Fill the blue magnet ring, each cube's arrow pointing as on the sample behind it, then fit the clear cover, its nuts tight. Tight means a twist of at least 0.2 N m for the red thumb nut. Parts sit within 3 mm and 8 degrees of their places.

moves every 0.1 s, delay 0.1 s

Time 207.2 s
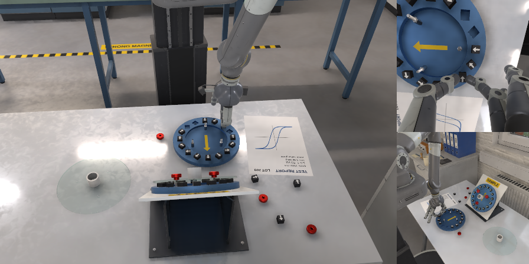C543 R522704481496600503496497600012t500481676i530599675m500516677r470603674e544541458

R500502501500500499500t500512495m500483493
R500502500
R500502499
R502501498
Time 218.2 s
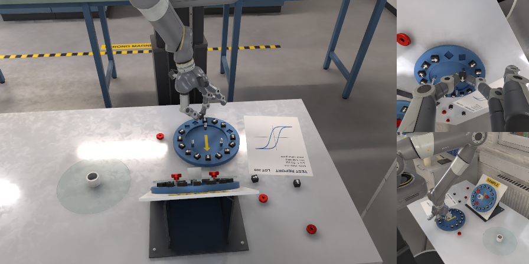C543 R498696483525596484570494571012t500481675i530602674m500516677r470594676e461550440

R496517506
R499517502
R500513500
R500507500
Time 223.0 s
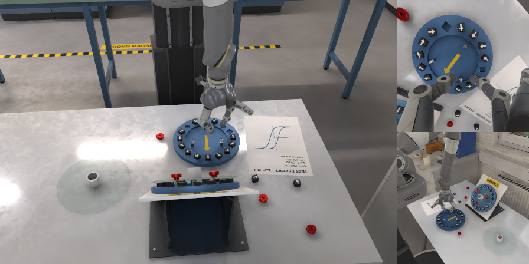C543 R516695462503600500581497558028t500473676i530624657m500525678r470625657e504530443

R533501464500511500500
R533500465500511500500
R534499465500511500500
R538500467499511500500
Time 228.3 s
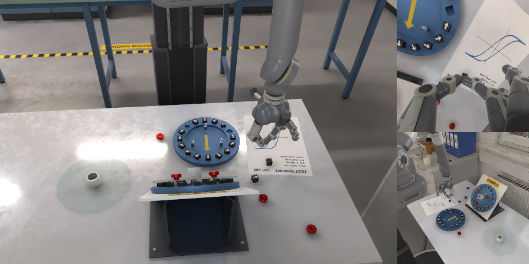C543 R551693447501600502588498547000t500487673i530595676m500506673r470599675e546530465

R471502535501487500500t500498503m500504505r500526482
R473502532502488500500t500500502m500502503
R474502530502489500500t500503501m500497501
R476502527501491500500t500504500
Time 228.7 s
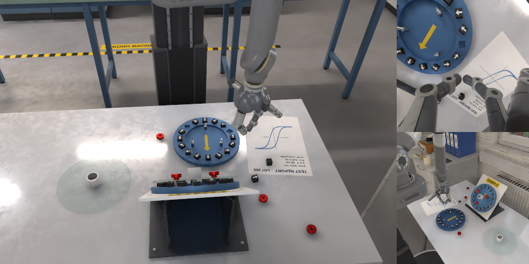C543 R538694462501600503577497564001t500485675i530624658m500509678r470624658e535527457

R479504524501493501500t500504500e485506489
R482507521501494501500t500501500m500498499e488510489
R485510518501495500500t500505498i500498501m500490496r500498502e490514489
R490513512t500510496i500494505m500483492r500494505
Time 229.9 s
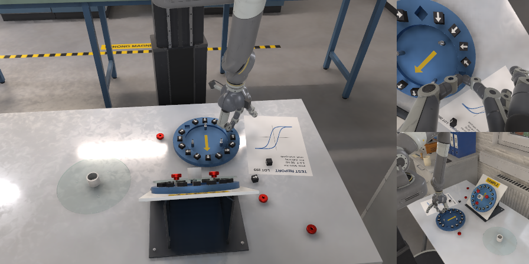C543 R527704475500600505568497573000t500489675i530607670m500506678r470605672e526540448

R500490500t500505497i500501499m500490494
R501481499500501500500t500493500i500514491m500507499r500514490
R502479497500507498500t500485500i500516489m500518500r500521484
R503483495501514497500t500485501i500514490m500518501
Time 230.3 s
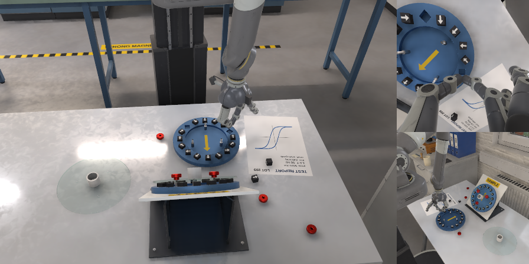C543 R528698474500600504569497572000t500486675i530610668m500509677r470609670e526535449

R505489491502517497500i500510493r500512490
R508494489502517496500i500508494
R509496488502516496500
R508497488502516496500m500501500r500501499
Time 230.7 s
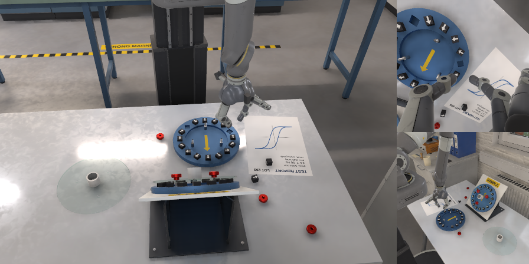C543 R530694471507600506585491552028t500473676i530624657m500525678r470624658e516530447

R508498489502517496500i500502498e471504490
R507500491502517496500
R507501490503516496500
R507501490503516496500
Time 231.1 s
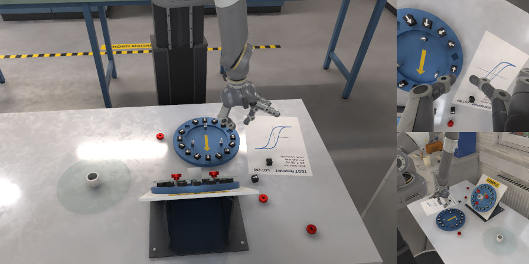C543 R534693466513599506595485528029t500473676i530623659m500525678r470625657e505531443

R507500490503516496500
R507500491503516496500
R507501491503517496500
R507502491504517496500
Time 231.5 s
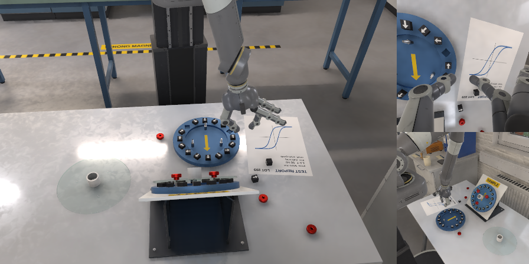C543 R537693462521598507598479503029t500473676i530623659m500525678r470625657e495534441

R507502491504516496500
R507501491504516496500
R506501492505516497500
R506500491505516497500
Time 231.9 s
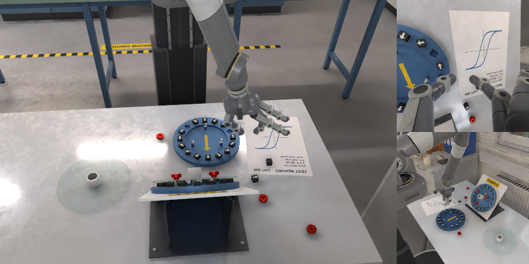C543 R541694458527596507594475477029t500473676i530623659m500525678r470625657e485538439

R506500491505516496500
R506500492505516496500e475513499
R506500492505516497500e478512500
R507499492505515497500e481511500
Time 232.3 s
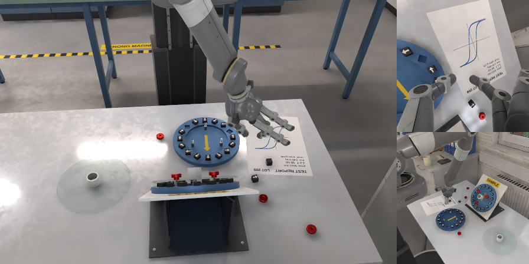C543 R544694454533594507584474452029t500473676i530623659m500525678r470625657e477542438

R506500491506515497500
R506500490506516497500
R506501491506516497500
R507501491506515496500
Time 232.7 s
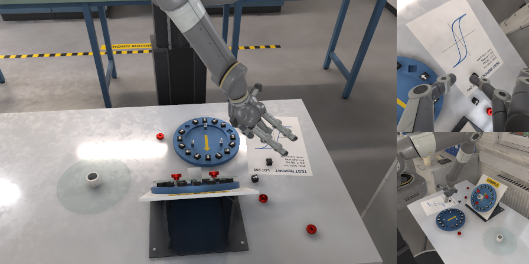C543 R547694451539592507569476431029t500473676i530623659m500525678r470625657e471546438

R507501490507515496500
R507500491507515497500
R508500489507515498500
R508502489507515497500
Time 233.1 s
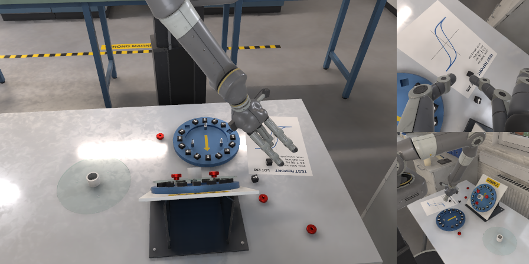C543 R550694446544589506550482415029t500473676i530623659m500525678r470625657e466551438

R509504488508515497500
R509505488508515497500
R509509488507514497500
R507514491506512498500
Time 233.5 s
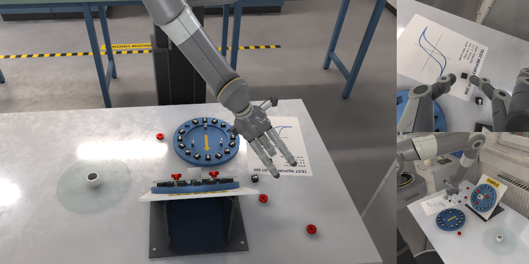C543 R555696441549587506528491404029t500473676i530623659m500525678r470625657e467554438

R503517494504507499500
R500518498
R499517500
R498514501
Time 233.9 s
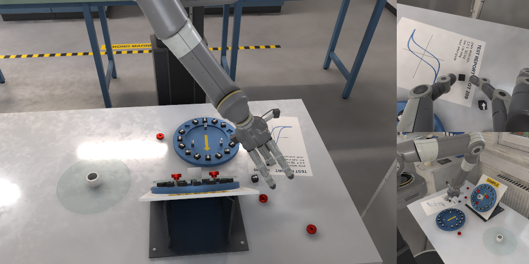C543 R556704439551586507520496402029t500473676i530623659m500525678r470625657e468562437

R499511500
R500509500
R500507500
R499506500
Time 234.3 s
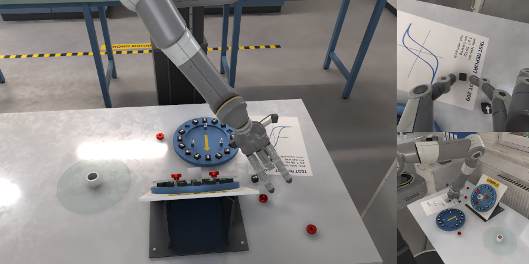C543 R556708439551586506520496402029t500473676i530623659m500525678r470625657e467567437

hold
hold
hold
R501502500t500505500i500502498m500495500
R501502499501500500500
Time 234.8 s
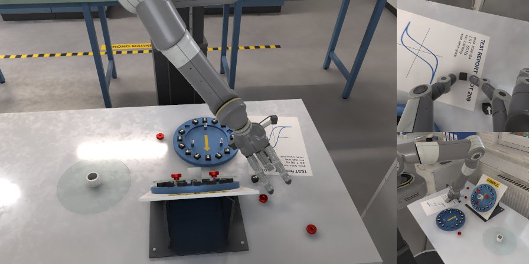C543 R556709439551586506520496402029t500473676i530623659m500525678r470625657e467569437

R501502499t500505500m500495500
Rt500505500m500495500
Rt500505500m500495500
Rt500505500m500495500
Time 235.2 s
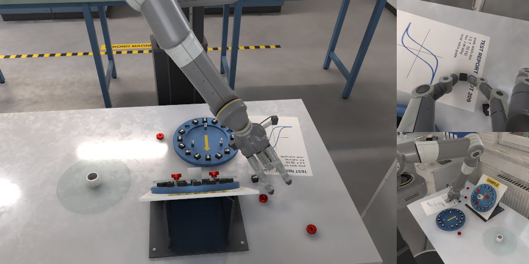C543 R556709439551585508520497402018t500478676i530622660m500519678r470625657e470567436

Rt500502500m500499500
Rt500504498i500502498m500494497r500498501
Rt500507497i500498501m500488495r500494505
Rt500510496i500494505m500483493r500493506
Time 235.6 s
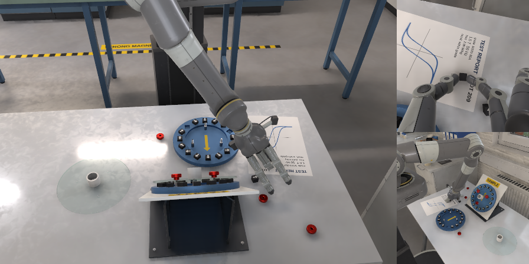C543 R556709439551585508520497402014t500480676i530621660m500517678r470623658e470567436

Ri500493506r500492506
Ri500494504r500492506
R500501499i500495504r500492506
Rt500510496i500495503r500492505
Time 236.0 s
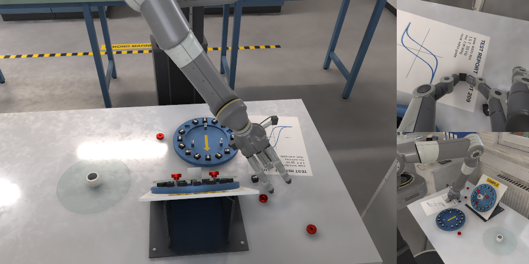C543 R556709439551585508520497402013t500480675i530612668m500516678r470614665e470568436

R500500499i500494504r500492505
R501497499499499502500r500492505
R501494500499498503500t500508497i500495503m500487495r500492505
R501492502498497506500t500507498m500489496r500492505
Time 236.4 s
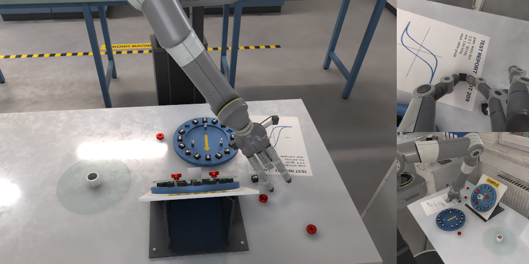C543 R556709439550586507521496402013t500480675i530606671m500516678r470605671e471566436

R501492503497495510500t500504499m500494498r500493503
R501493506497494512500m500493498r500497501e543472499
R501495509496494513500t500506498i500498501m500491497r500498501e540476501
R499498514495493514500t500507498m500489496r500498501e539482503
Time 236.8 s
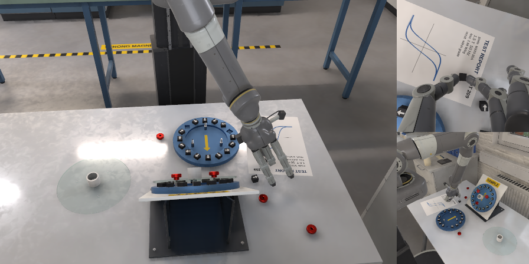C543 R556706441536593507528496404014t500480676i530603673m500517678r470597675e483557436

R499499515494493514500t500508497m500487495e538486504
R499499518494493514500t500509497i500498501m500486495e537489505
R500499519494492514500t500510496i500498501m500484493e540491507
R499500521493492514500r500499500
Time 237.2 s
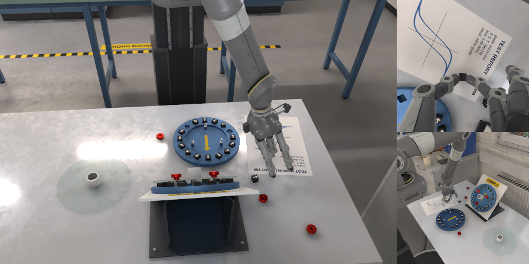C543 R555706448516599501539495408013t500480676i530601674m500516678r470596676e498551437

R498499521492492514500i500498501
R498499521492492514500m500485494
R498500521492493514500
R498500521491493514500
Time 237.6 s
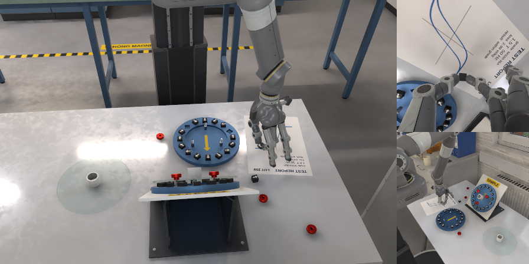C543 R554706457496599491551494414012t500480675i530599675m500516678r470594676e516548442

R499499520490493513500e549504523
R499500519490493513500e545507524
R498501517491493512500e544509526
R498502514491493511500e542510528
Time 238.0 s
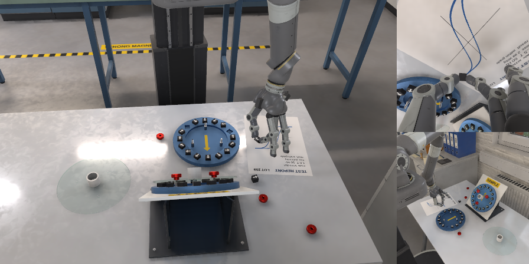C543 R553706465480595476561493421012t500480675i530599675m500516678r470595676e536550451

R499503511490493511500e539513529
R499505508490494510500
R501507505491495509500
R501508503493495507500
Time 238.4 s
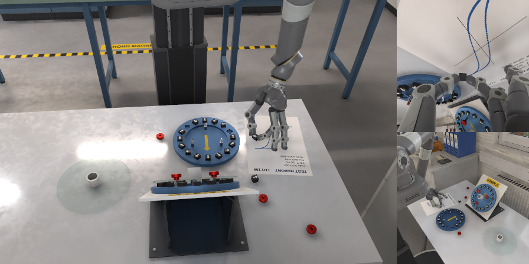C543 R553707469469586460569492428012t500480675i530599675m500516678r470595676e553555462

R501509501495497505500
R501505500497498502500t500506498i500498500m500490496
Rt500504499i500499500m500494498
R500501500t500504499i500499500m500492497r500501500
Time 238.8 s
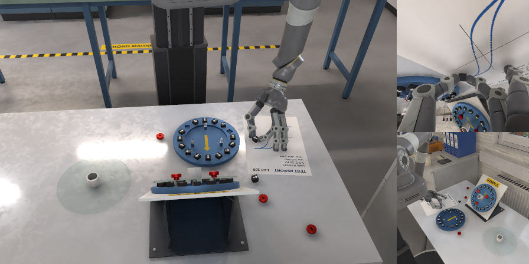C543 R553710469466582454573492432013t500481675i530598675m500517678r470595676e560561469

Rt500503499i500498501m500493497
Rt500504499m500491497
Rt500506498m500489496
Rt500507498m500488496
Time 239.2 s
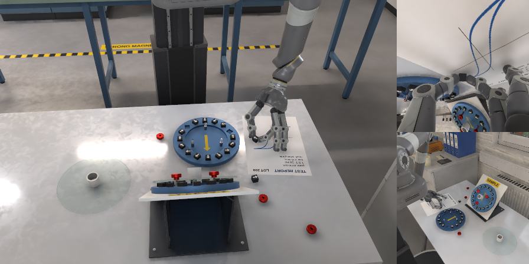C543 R553710469466582453573491432013t500480675i530597676m500517678r470596676e560561470

Rt500508497m500487495r500499500
Rt500505498i500503498m500490496r500504498
Rt500499499i500515491m500499498r500516491
Rt500494500i500521487m500506500r500527483
Rt500493501i500520487m500508501
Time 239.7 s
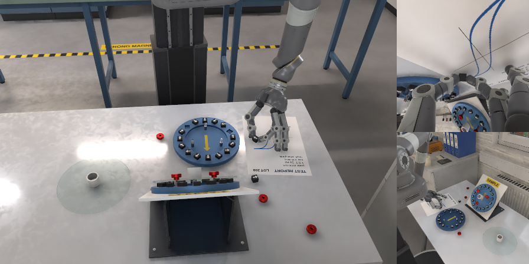C543 R553710469466582453573491432015t500480675i530604671m500517677r470604672e560561470

Rt500493501i500514490m500508501r500515489
Rt500493501i500510492r500507494
Rt500494501i500506495m500502500r500503497
Rt500494501
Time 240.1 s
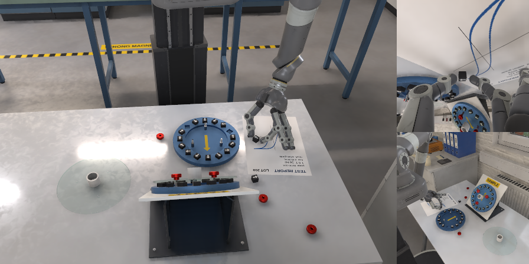C543 R553710469466582454573491432028t500474675i530623658m500526678r470624657e560561469

Rm500499500r500503498
Rr500503497
Rr500504497
Rt500497501r500501499
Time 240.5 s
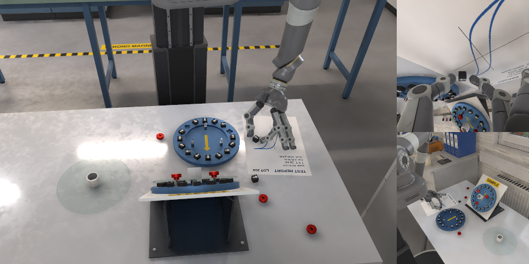C543 R553710469466582454573492432030t500472676i530624657m500525678r470624658e560561469

hold
R499497500500499500500
R499492500501497499500t500498501r500502498
R499488500502494498500t500501500
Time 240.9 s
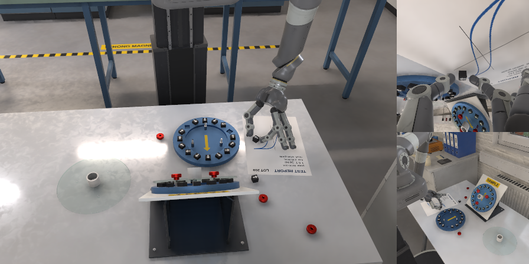C543 R553709469467582453574492433031t500470676i530624657m500525678r470622660e560560469

R499488501503491498500t500503500
R499490500504488498500
R498492500505485497500e486487487
R498493499506483497500e483489484
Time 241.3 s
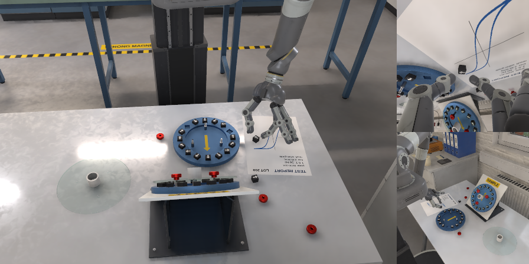C543 R553704469477585453583492445029t500472676i530624657m500525678r470622659e557554467

R497496499506483498500e483491485
R498498499506483498500
R499498499507483498500
R498498499507483499500
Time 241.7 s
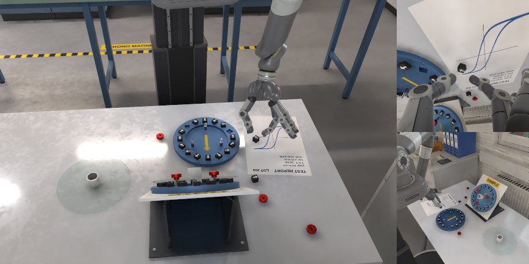C543 R552702469491590457595494468029t500473676i530624657m500525678r470622659e550550461

R497500499507483499500
R499500499507483499500
R499500499507483500500e482493488
R499499498507484501500e484492490
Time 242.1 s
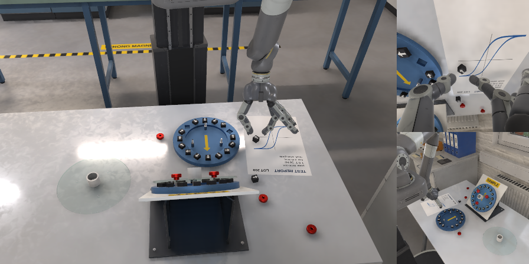C543 R551702469502594466600495494029t500473676i530624657m500525678r470622659e543546456

R499499498507484501500
R500500498507483501500
R499500498506483501500
R499500498506484502500
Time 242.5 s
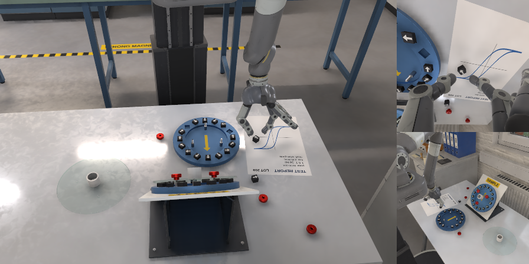C543 R550702468508597477598497519029t500473676i530624657m500525678r470622659e537542453

R500500499507484503500
R500501499506484503500
R500502499506484503500
R500503499506483504500
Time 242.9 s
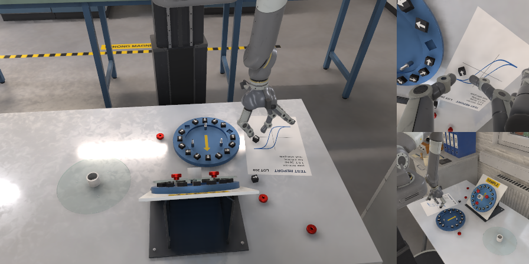C543 R550702467508599488590498543029t500473676i530624657m500525678r470622659e538539454

R500504499505483504500
R501506499504486504500
R501509499504488504500
R500510499503491503500
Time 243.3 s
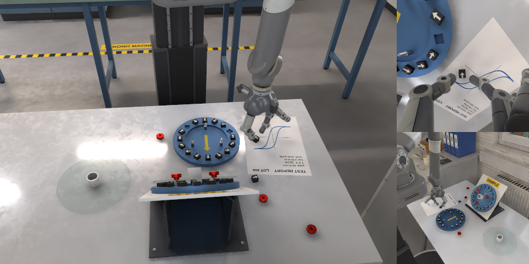C543 R550705467504600497577499563029t500473676i530624657m500525678r470622659e543538458

R500509499501495502500
R500508500500498501500
R501506501
R501503500500500500500
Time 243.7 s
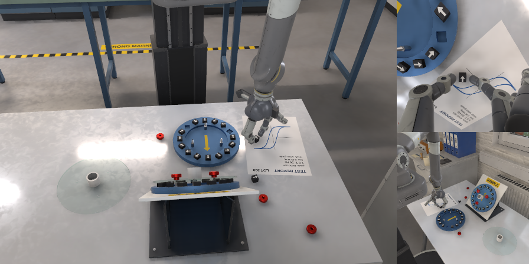C543 R550709467502600499573500569029t500473676i530624657m500525678r470622659e547542460

R500501500
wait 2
Rt500506500m500495500r500502498
hold
Rt500506500m500495500
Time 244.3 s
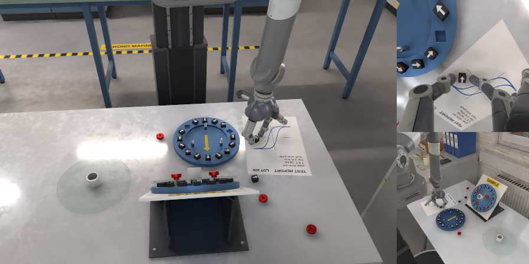C543 R550709467502600499573500569027t500474676i530624657m500524678r470622659e547543460

Rt500506500m500495500r500503497
Rt500506500m500495500
Rt500506500m500495500
Rt500503498i500499501m500495498r500503497
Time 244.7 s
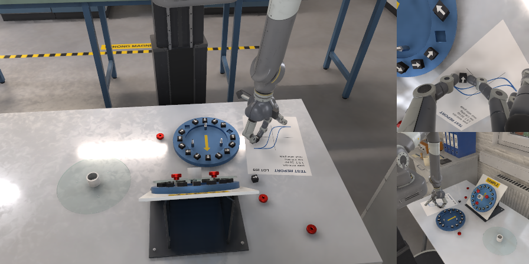C543 R550709467502600499573500569015t500480676i530624657m500519678r470621660e547543460

Rt500506497i500494505m500490496r500500499
Rt500509495i500493506m500484493r500496503
Ri500492506m500485494r500493505
Rt500510496i500492506m500484494r500494504
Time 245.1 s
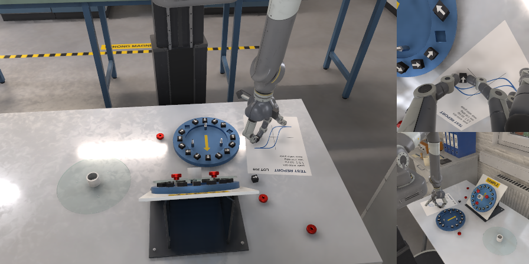C543 R550709467502600499573499569013t500481676i530620661m500518678r470617664e547543460

Ri500492506r500496502
Ri500492505
Ri500492505r500502499
Ri500492505
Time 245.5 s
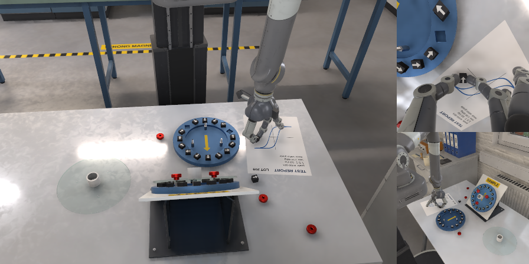C543 R550709467502600499573500569012t500482675i530611667m500518678r470605672e547543460

R500497500t500509497i500492505
R500490501i500492505
R499482501i500492504
R498474500501499500500
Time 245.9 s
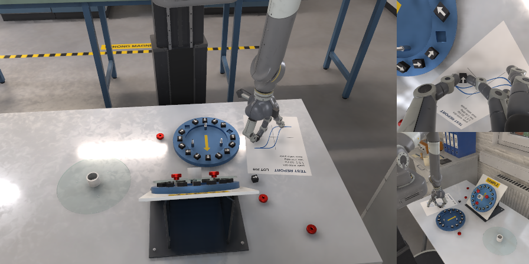C543 R550707467502600499573499569013t500482676i530602673m500517678r470608671e547541461

R495472500502499499500
R484476504503499499500i500497501
R474483508504498499500
R470491510504497499500
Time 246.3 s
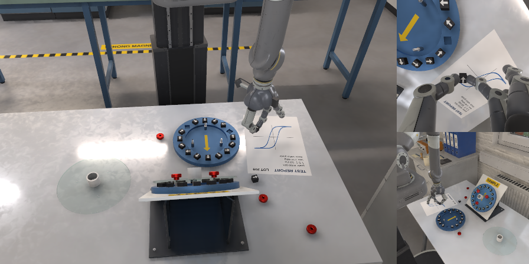C543 R547696468503600501572497570013t500481676i530596676m500517678r470608670e542530461

R469498510504498499500
R470502509504499499500e466506479
R473505508503498499500e469509481
R478509507502499499500
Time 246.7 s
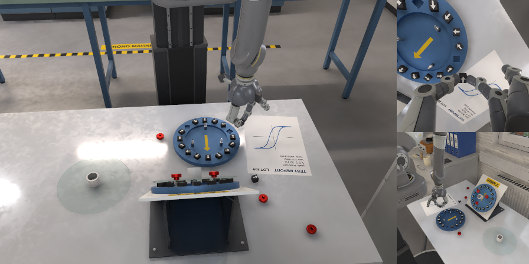C543 R534694472504600507569492572013t500481676i530594676m500517678r470608670e528529452

R485512506502499499500
R492515503
R496516500
R499513500
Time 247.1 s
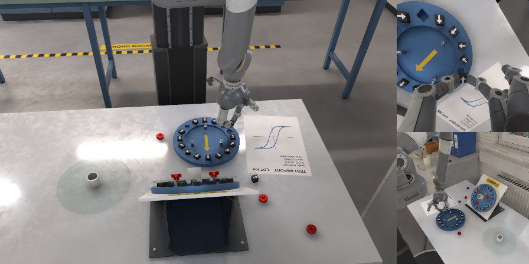C543 R527699474505599510568489573013t500481676i530594676m500517678r470608670e520536446

R500509500
R500505501
hold
hold
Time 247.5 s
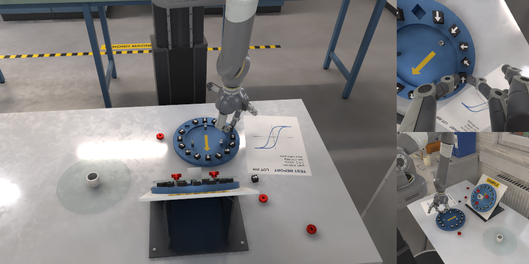C543 R526704474505599510568489573013t500481676i530594676m500517678r470608670e520540445

R500502501499500501500
R500504501
R500504501
R499503500
